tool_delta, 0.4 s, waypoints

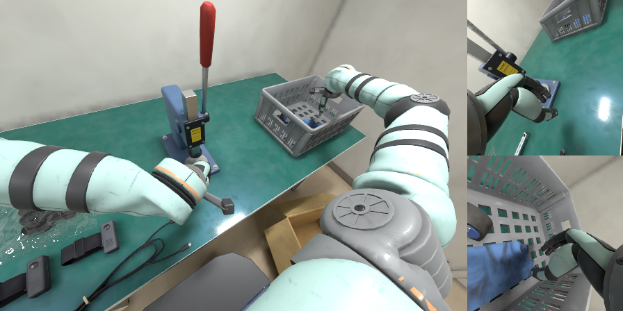R 458 407 619, 18 98 -12, 41 4 91, 38, tips 12 14 104, 17 64 105, 3 65 105. L -29 386 191, 8 100 0, -3 0 -100, 23, tips 13 -22 104, 18 -57 105, 3 -57 105. Camera 530, 10 79 61, 99 -12 0

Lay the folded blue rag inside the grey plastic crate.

R495468406497509505499t500500500i500500500m500500500 L500500500t500500500i500500500m500500500
